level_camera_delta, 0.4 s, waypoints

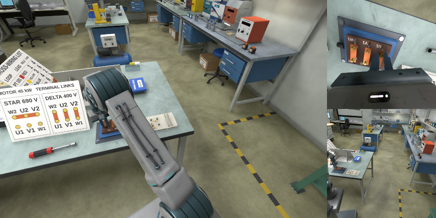R -334 650 567, -1 100 1, -82 0 -58, 12. Base. Camera 722, 0 68 73, 100 0 0

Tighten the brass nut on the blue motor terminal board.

R503501497498612500495
